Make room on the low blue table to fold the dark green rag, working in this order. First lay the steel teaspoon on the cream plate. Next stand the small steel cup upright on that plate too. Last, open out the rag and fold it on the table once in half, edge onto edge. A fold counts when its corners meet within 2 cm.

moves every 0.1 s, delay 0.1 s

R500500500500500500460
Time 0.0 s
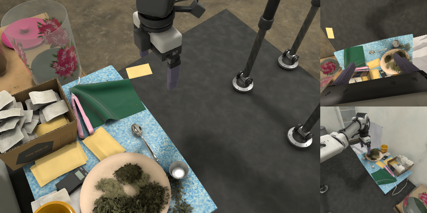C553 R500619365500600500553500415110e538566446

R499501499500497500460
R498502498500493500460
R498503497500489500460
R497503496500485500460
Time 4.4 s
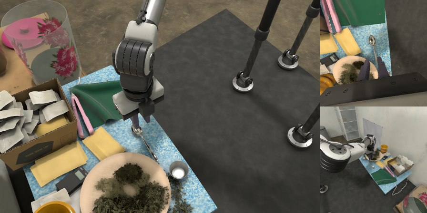C553 R490659353500600500584500555022e519576435

hold
hold
hold
hold
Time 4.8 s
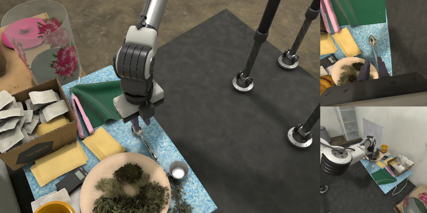C553 R489660353500600500584500555022e519578436

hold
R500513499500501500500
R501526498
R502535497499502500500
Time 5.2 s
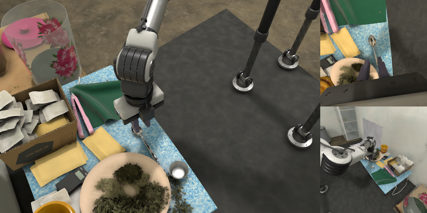C553 R490665353500600500584500554022e520580434

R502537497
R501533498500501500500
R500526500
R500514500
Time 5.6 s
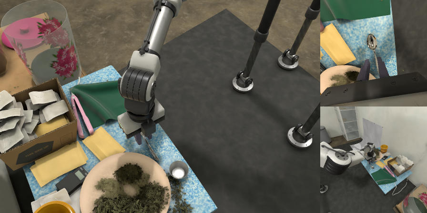C553 R490679352501600500585499553022e523586429

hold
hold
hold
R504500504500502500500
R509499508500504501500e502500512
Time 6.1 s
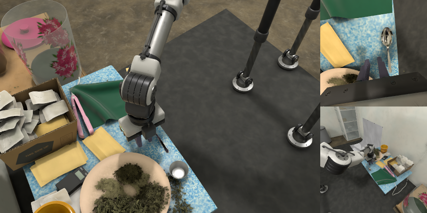C553 R490680352500600500585500553022e524587430

R510499508500504501500
R508500507500503500500
R505500504
R502500502500501500500
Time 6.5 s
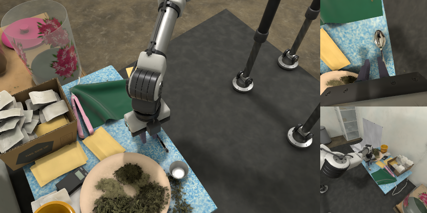C553 R494680355500600500588500548022e525587434

hold
hold
hold
R505500504
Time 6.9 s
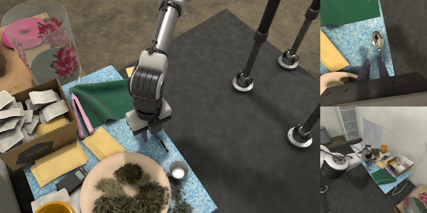C553 R494679355499600500588501548022e525587434

R509501508500500499500
R511501509
R509500508
R506500504
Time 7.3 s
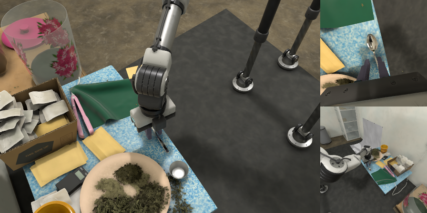C553 R498680359500600500588500548022e527588438

hold
hold
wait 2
R500502501
R500504501
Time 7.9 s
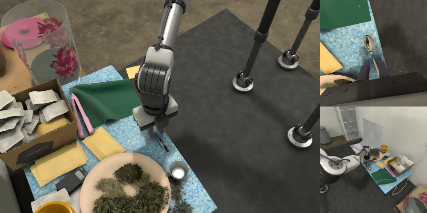C553 R499680359500600500588500548022e527588439

R500506500
R499506500
R499505500
R500505500
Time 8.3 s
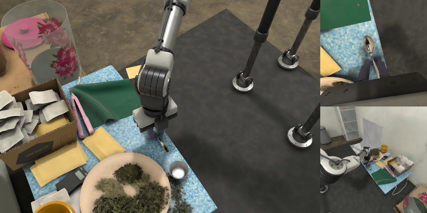C553 R499682359500600500588500548022e527589438

R500505500
R500505500
R500500500
hold
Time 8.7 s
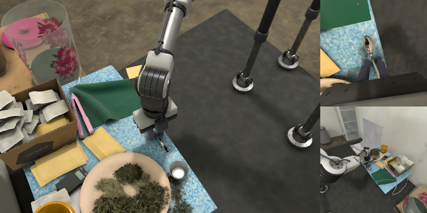C553 R499683359500600500588500548022e527589437

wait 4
R500500500500500500478
hold
hold
hold
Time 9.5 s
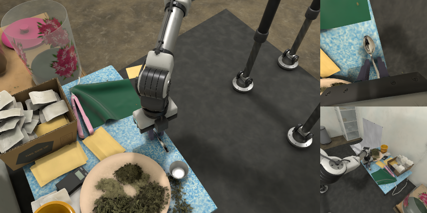C553 R499683359500600500588500548010e527589438

hold
hold
R500498500
R500491500
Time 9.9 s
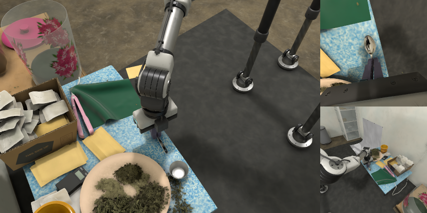C553 R499683359500600500588500548005e527589438

R500483500
R500477500
R500476500
R500480500
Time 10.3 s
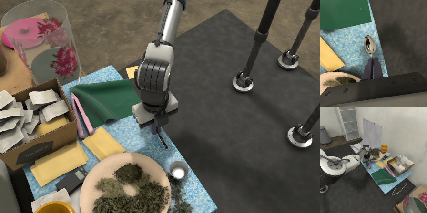C553 R499674359500600500588500548005e526586441

R500486500
R500493500
hold
hold
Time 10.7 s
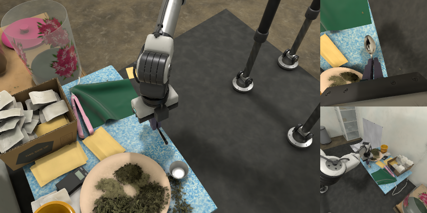C553 R499670359500600500588500548005e526585442

R498499487500499500500
R495498472500498500500
R492498458500498500500
R489497449500498500500
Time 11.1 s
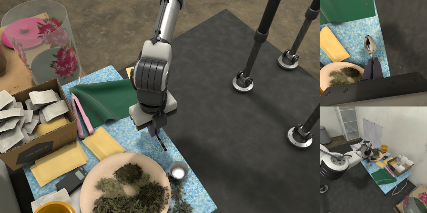C553 R497670349501600500587499549005e523585432

R489497445500498501500e488493445
R489498445500498501500
R490503453499498501500
R493510464
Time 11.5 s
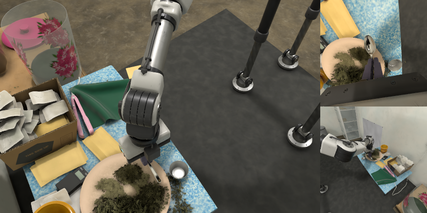C553 R492670327501600501585499552005e519583408

R496517480499499501500
R498520492
R499515500
hold
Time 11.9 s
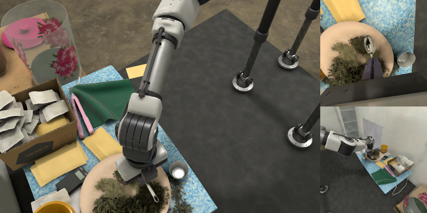C553 R491677322500600500585500553005e522585400

hold
hold
R500500500
R500502500
R500504500
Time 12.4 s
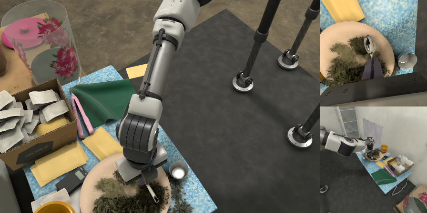C553 R491677322500600500585500553005e522585401

R500505500
R500505499
R500505499
R500505500
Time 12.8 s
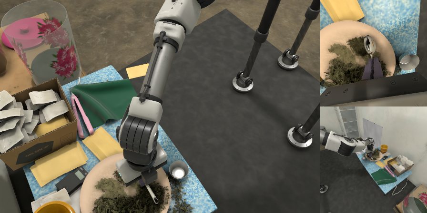C553 R491679322500600500585500553005e523585399

R500505501
R500505500
R500505500
R500499500
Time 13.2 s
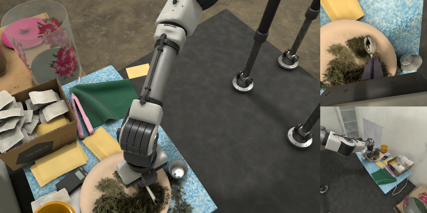C553 R491681322500600500585500553005e523586399

hold
hold
hold
hold
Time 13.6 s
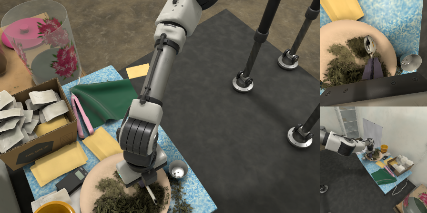C553 R491681322500600500585500553005e523586399

hold
R500500500500500500513
hold
hold
